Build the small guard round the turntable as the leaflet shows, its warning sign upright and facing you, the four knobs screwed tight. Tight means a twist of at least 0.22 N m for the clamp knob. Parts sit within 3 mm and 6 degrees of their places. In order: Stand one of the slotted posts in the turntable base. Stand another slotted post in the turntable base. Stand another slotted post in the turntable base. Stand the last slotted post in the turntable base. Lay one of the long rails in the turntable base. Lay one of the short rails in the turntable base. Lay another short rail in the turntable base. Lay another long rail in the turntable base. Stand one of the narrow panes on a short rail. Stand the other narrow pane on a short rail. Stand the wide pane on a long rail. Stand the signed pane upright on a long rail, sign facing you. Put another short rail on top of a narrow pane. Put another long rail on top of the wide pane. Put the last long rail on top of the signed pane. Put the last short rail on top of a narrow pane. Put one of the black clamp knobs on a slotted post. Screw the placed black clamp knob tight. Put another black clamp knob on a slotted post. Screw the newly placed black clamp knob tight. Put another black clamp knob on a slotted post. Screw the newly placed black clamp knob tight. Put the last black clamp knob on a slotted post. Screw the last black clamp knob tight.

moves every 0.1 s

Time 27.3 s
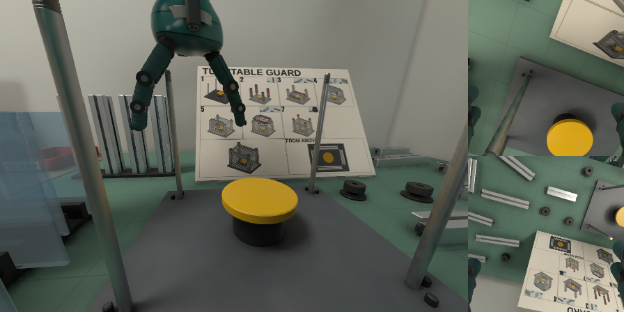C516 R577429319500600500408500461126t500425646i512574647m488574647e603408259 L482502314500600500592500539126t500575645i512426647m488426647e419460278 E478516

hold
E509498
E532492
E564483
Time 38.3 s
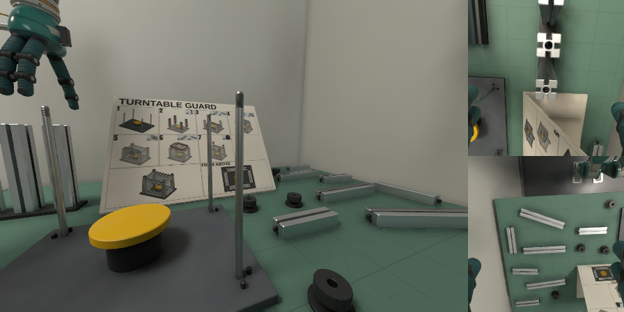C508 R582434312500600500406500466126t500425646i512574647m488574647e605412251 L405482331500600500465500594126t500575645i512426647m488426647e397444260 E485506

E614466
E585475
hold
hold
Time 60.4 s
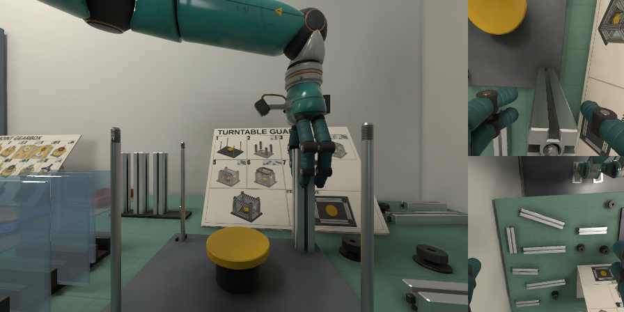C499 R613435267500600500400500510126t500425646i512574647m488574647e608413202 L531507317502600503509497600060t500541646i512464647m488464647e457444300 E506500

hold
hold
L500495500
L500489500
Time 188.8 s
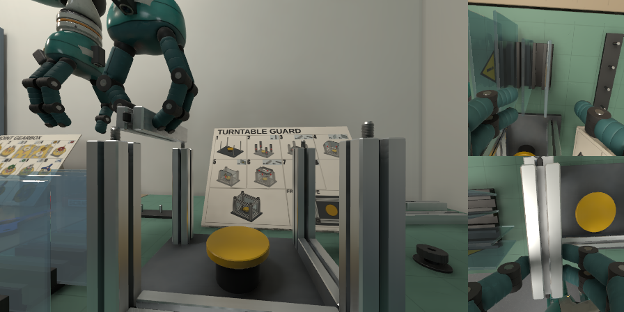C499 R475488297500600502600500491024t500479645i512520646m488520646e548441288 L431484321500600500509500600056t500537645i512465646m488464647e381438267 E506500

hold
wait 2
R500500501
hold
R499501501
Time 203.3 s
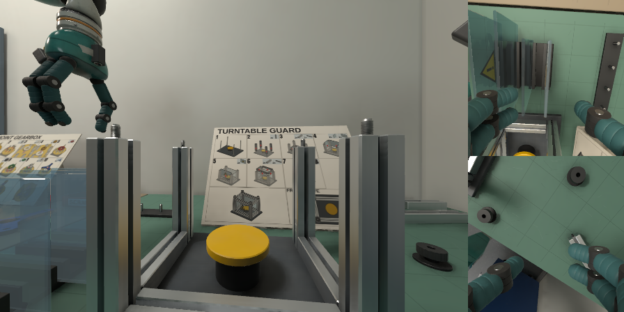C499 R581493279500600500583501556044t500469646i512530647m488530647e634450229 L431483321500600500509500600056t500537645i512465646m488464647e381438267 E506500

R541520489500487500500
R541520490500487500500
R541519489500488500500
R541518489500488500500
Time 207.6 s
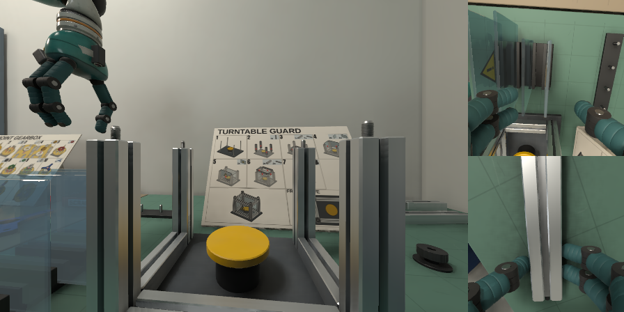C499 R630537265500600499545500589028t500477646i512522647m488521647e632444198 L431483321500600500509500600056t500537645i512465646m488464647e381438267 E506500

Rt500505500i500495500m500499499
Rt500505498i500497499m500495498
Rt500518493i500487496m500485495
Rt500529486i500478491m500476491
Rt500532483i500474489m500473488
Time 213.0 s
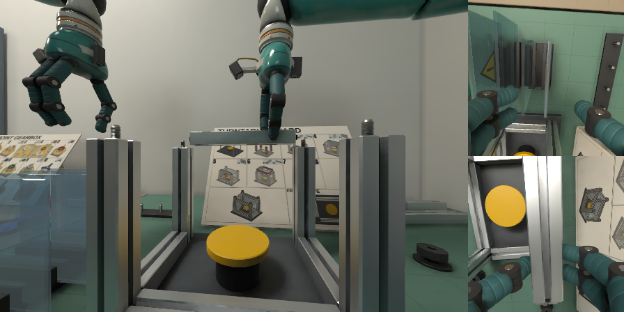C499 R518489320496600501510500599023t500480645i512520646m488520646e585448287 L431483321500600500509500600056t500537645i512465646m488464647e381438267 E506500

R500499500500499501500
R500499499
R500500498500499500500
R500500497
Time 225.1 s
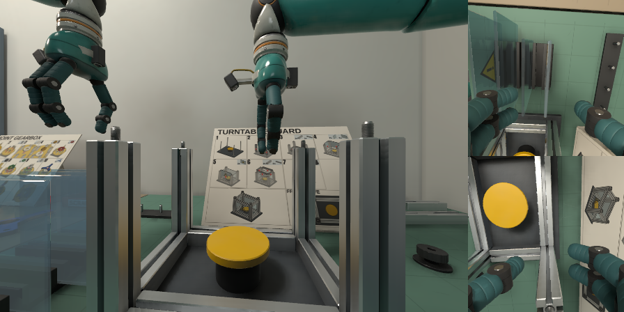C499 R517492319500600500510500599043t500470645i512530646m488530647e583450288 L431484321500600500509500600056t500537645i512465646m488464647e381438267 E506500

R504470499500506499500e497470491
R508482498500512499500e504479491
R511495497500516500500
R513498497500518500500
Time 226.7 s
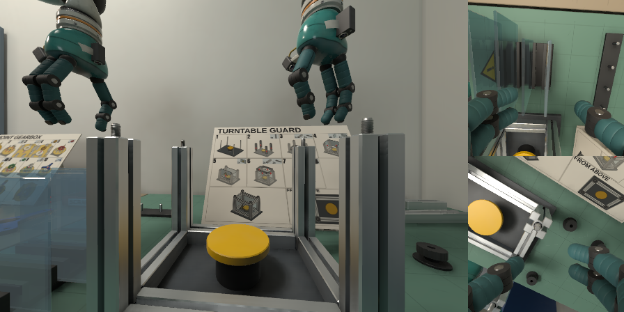C499 R536481313500600500589500546043t500470645i512530646m488530647e599437275 L431483321500600500509500600056t500537645i512465646m488464647e381438267 E506500

R514500495500519500500
R513500496500519500500
R512501496500519500500
R512501496500519499500
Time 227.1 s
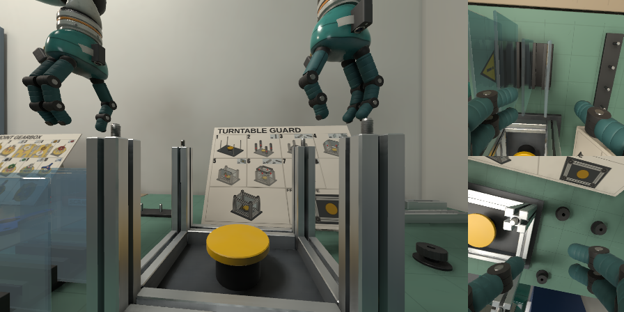C499 R543481311500600500599500515043t500470645i512530646m488530647e604437271 L431483321500600500509500600056t500537645i512465646m488464647e381438267 E506500

R513500496500518499500e509495490
R513500496500518500500
R512500495500519500500
R512502496499519500500
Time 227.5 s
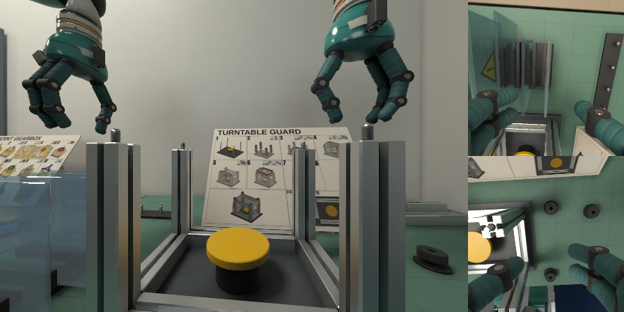C500 R548482310500600500600500491043t500470645i512530646m488530647e608436268 L431484322500600500509500600056t500537645i512465646m488464647e381438268 E506500

R511499496500518500500
R511499496500518500500
R512500496500519500500
R512500496500519500500
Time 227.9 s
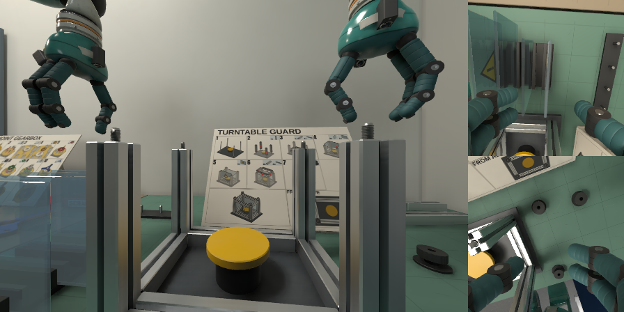C499 R554482307500600500591500459043t500470645i512530646m488530647e612437263 L431484321500600500509500600056t500537645i512465646m488464647e381438267 E506500

R512500496500519500500
R512500496500519499500
R512500496500518499500e506497489
R512500496500518500500e507497489
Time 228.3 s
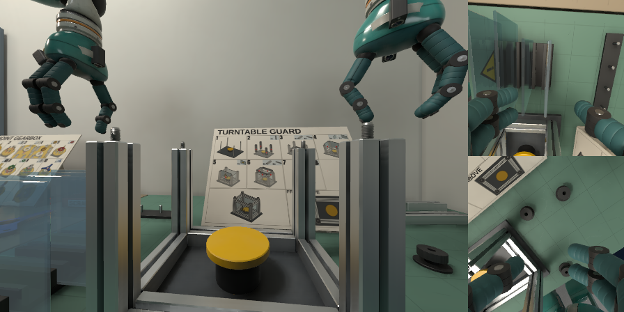C499 R559482305501600500576499435043t500470645i512530646m488530647e615436258 L431484321500600500509500600056t500537645i512465646m488464647e381439267 E506500

R513500496500519500500
R513499496500519500500
R513502496500519500500
R512499496500518500500
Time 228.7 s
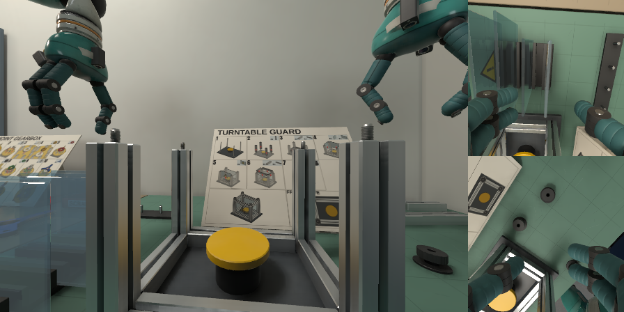C500 R564482305500600500557499418043t500470645i512530646m488530647e619436256 L431484322500600500509500600056t500537645i512465646m488464647e381438268 E506500

R512499496500518500500
R512500496500519499500
R512500497500519499500
R511501497500518500500
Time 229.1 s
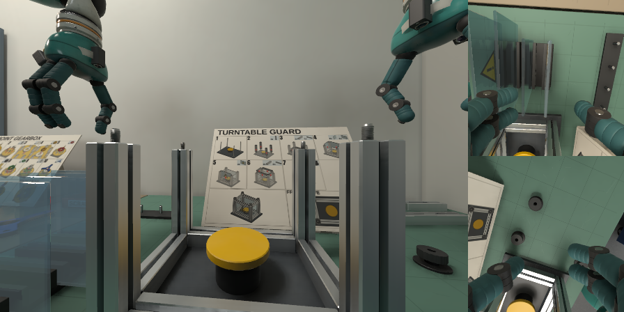C500 R570482303501600500528499404043t500470645i512530646m488530647e621437252 L431484322500600500509500600056t500537645i512465646m488464647e381438268 E506500

R511501496500518500500
R510500496500517500500
R509499497500515500500
R508500498500512500500
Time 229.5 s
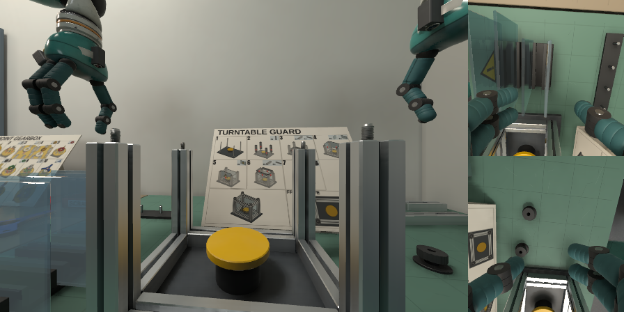C500 R574482301500600500503500400043t500470645i512530646m488530647e624438248 L431484322500600500509500600056t500537645i512465646m488464647e381438268 E506500

R507501498500510500500
R505501498500507500500e501498495
R503500499500505499500
hold
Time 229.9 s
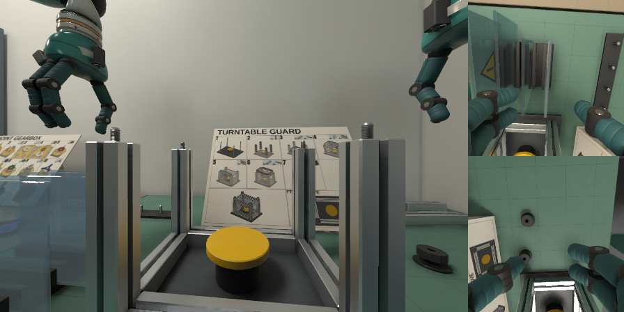C499 R576483299501600500491500400043t500470645i512530646m488530647e624437244 L431484321500600500509500600056t500537645i512465646m488464647e381438267 E506500

R500500500500501500500
hold
hold
L500502500t500496500i500504500m500504500
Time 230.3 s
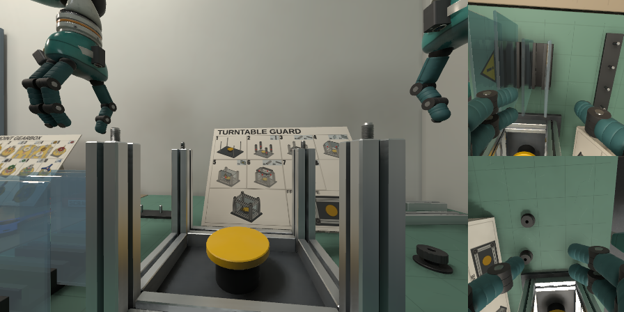C499 R576483299501600500490500400043t500470645i512530646m488530647e624437244 L431484321500600500509500600055t500537645i512465646m488464647e381438267 E506500

L500505500t500488500i500512500m500512500
L501509500t500488500m500512500
L501511500t500488500i500512500m500512500
L500512501t500488500i500511500m500512500
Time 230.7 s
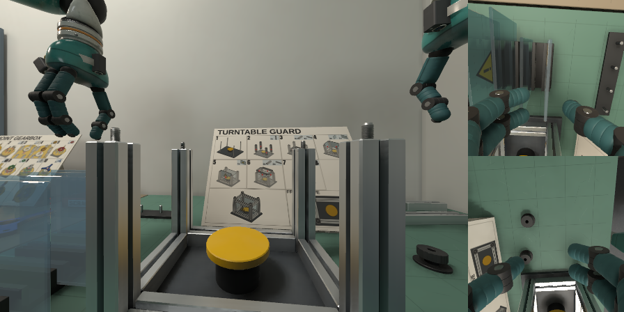C499 R576483299501600500490500400043t500470645i512530646m488530647e624437244 L431488321500600500509500600029t500524646i512477647m488477647e380439267 E506500

L500513501t500493498i500505499m500505499
L500513501t500498500i500502500m500503500
L500513501500501500500t500496499i500503499m500503499
L500514500t500487496i500510497m500510497
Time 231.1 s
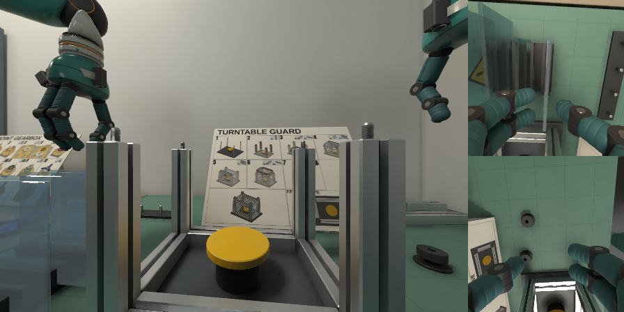C499 R576483299501600500490500400043t500470645i512530646m488530647e624437244 L431494321500600500510500600017t500517645i512483646m488483646e380441267 E506500

L501513500t500498500i500501500m500502500
L501512500t500492497i500507498m500507498
L500511500t500506503i500497502m500497502
L500509501
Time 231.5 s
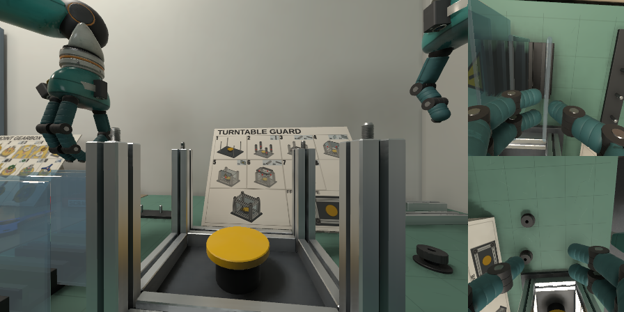C499 R576483299501600500490500400043t500470645i512530646m488530647e624437244 L431499321500600500510500600008t500512644i512487645m488487646e379442267 E506500

L500506501i500497502
L501503500
Lt500501500
L500500500
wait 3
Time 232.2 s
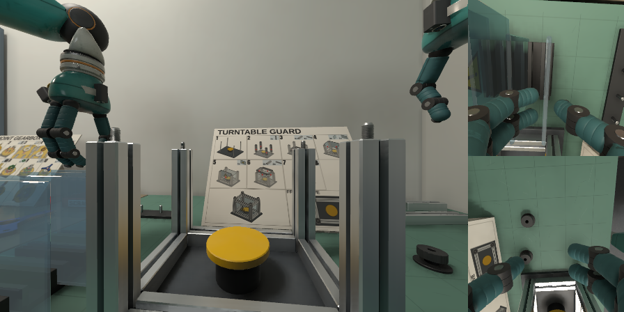C499 R576483299501600500490500400043t500470645i512530646m488530647e624437244 L431500321500600500510500600015t500517646i512485647m488485647e379443268 E506500

hold
L500501500
L499503499
L499505499
L499506499
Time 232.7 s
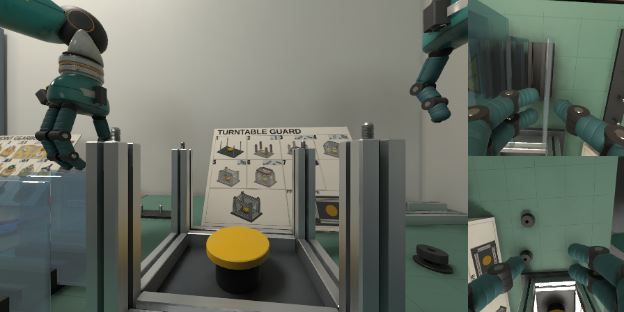C499 R576483299501600500490500400043t500470645i512530646m488530647e624437244 L431502321500600500510500600015t500517646i512485647m488485647e379443268 E506500

L499506499
L499506500
L499506500
L499506500499500500500
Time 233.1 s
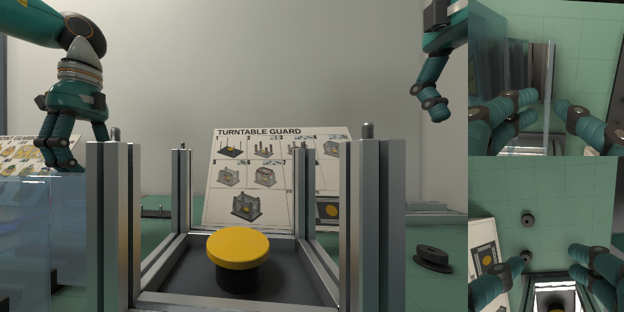C499 R576483299501600500490500400043t500470645i512530646m488530647e624437244 L431504321500600500510500600015t500517646i512485647m488485647e379444267 E506500

L500506500
L500506500
L500506499
L500506499
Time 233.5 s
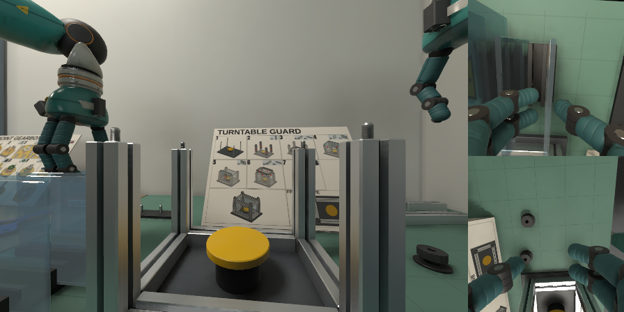C499 R576483299501600500490500400043t500470645i512530646m488530647e624437244 L431507321500600499510501600015t500517646i512485647m488485647e378444268 E506500

L500505500
L500504500
L501503500
hold
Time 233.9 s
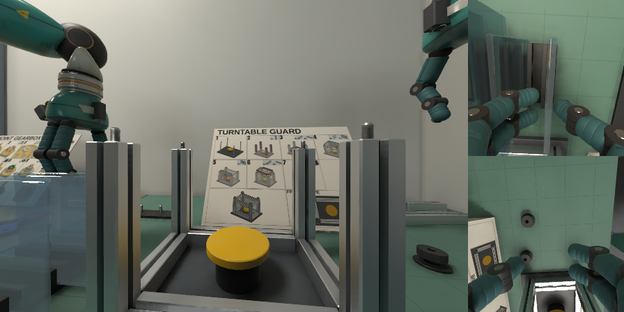C499 R576483299501600500490500400043t500470645i512530646m488530647e624437244 L431508321500600499510501600015t500517646i512485647m488485647e378445268 E506500

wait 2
Lt500495500i500505500m500505500
hold
Lt500495500i500505500m500505500
Lt500495500i500506500m500505500
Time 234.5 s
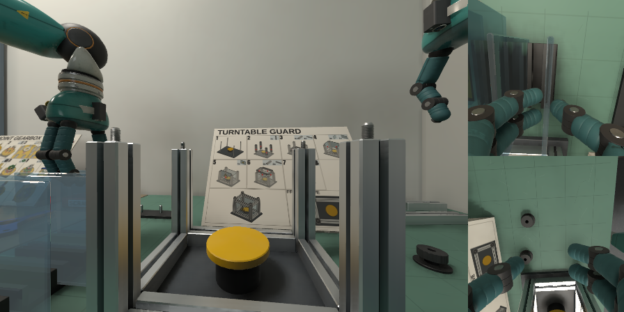C499 R576483299501600500490500400043t500470645i512530646m488530647e624437244 L431508321500600499510501600006t500512646i512489647m488489647e378445268 E506500

Lt500495500i500505500m500505500
Lt500499500i500506500m500505500
Lt500494497i500505498m500504498
Lt500484492i500511494m500511494
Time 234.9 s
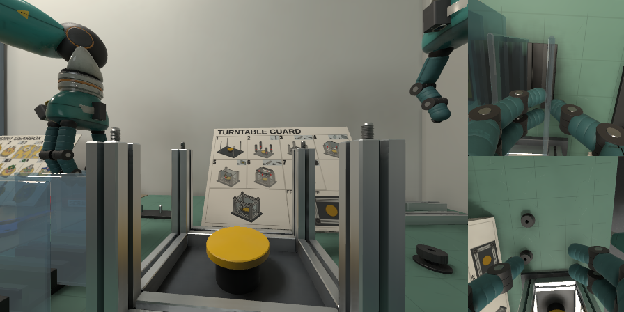C499 R576483299501600500490500400043t500470645i512530646m488530647e624437244 L431508321500600499510501600002t500511646i512492648m488492647e378445268 E506500

Lt500475485i500517490m500517490
Lt500474485i500519490m500518490
L500498500m500519490
L500496500i500520490
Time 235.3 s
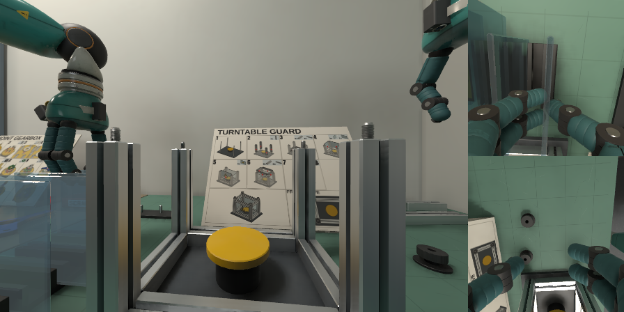C499 R576483299501600500490500400043t500470645i512530646m488530647e624437244 L431508321500600499510501600000t500509645i512493646m488493646e378445268 E506500

L500493500
L500491500
L500489500
L499486500
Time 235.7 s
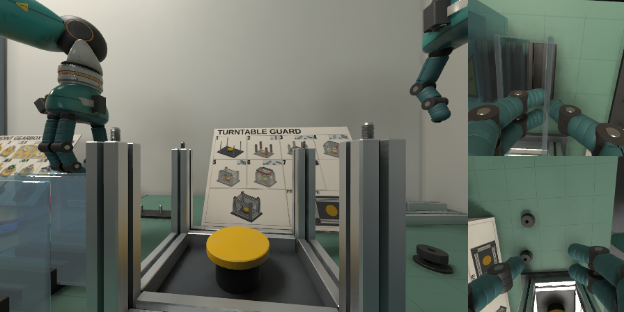C499 R576483299501600500490500400043t500470645i512530646m488530647e624437244 L431505321500600499510501600000t500509645i512493646m488493646e378444268 E506500

L499484500
L500484500
L500486499
L500488499e502494498
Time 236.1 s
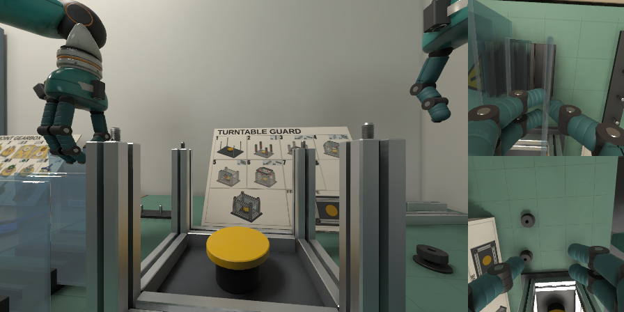C499 R576483299501600500490500400043t500470645i512530646m488530647e624437244 L431498320500600499510501600000t500509645i512493646m488493646e379443267 E506500

L500490500
L501492500
L501495500
hold
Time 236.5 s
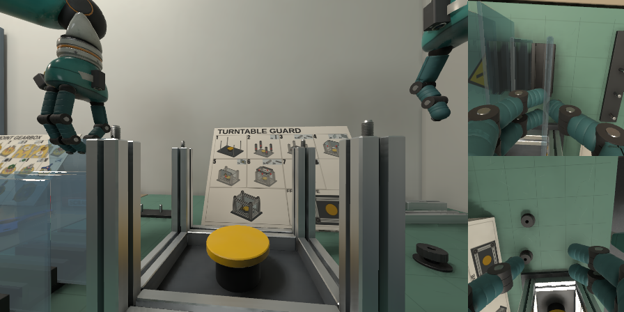C499 R576482299501600500490500400043t500470645i512530646m488530647e624437245 L431494320500600499510501600000t500509645i512493646m488493646e379441267 E506500

hold
hold
L500495500
L500491500
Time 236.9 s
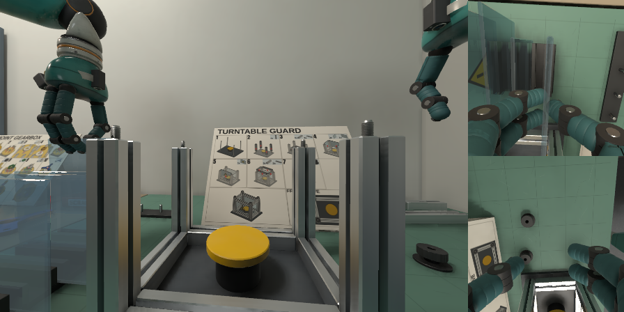C499 R576482299501600500490500400043t500470645i512530646m488530647e625437245 L431494320500600499510501600000t500509645i512493646m488493646e379441267 E506500

L501486499
L501482499
L502476499
L502471499
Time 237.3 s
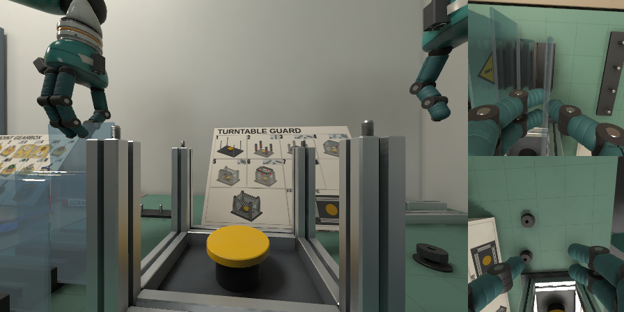C499 R576482299501600500490500400043t500470645i512530646m488530647e625437245 L431486320500600499510501600000t500509645i512493646m488493646e380439267 E506500

L503466500500499500500
L503463500
L503461499e509486502
L503460499501501500500e511485502
